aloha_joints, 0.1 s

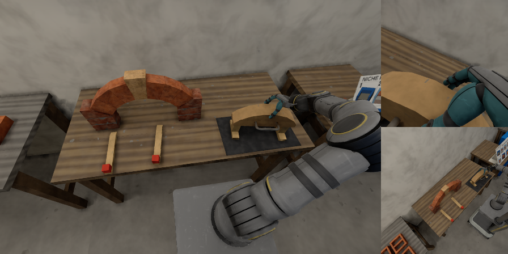R joints 78 42 37 93 28 37 -56, 465 -281 187, 9 37 -93, 98 -18 2, 74, tips 12 -3 105, 17 84 106, 3 84 106. Torso joints 570. Base. Head -8 55. Camera 11 147 772, 57 -8 -82, -14 -99 0
[1.368, 0.733, 0.643, 1.626, 0.490, 0.641, -0.979, 0.92, 0.012, -0.003, 0.105, 0.017, 0.084, 0.106, 0.003, 0.084, 0.106, 0.570, 0.000, 0.000, 0.000, -0.141, 0.960]

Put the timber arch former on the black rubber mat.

[1.447, 0.571, 0.686, 1.712, 0.534, 0.715, -0.958, 1.00, 0.012, -0.010, 0.103, 0.017, 0.088, 0.105, 0.003, 0.088, 0.106, 0.571, 0.000, 0.000, 0.000, -0.141, 0.960]
